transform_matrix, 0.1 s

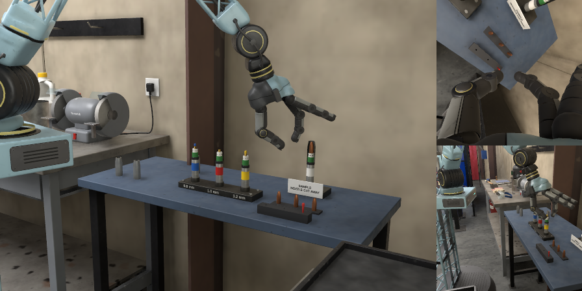R 634 -417 217, 38 -17 -91, 77 -49 41, 20, tips 0 -24 176, 30 123 158, 0 20 178, -30 123 158. Camera -339 -1160 449, 68 70 -20, 72 -69 0
matrix: 0.518 0.768 0.377 0.634 0.854 -0.493 -0.169 -0.417 0.056 0.410 -0.911 0.217; gripper: 0.020; thumb: 0.000 -0.024 0.176; index: 0.030 0.123 0.158; middle: 0.000 0.020 0.178; ring: -0.030 0.123 0.158

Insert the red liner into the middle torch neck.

matrix: 0.332 0.897 0.291 0.635 0.943 -0.312 -0.112 -0.446 -0.010 0.312 -0.950 0.198; thumb: 0.000 -0.023 0.176; index: 0.030 0.125 0.156; middle: 0.000 0.021 0.178; ring: -0.030 0.124 0.157
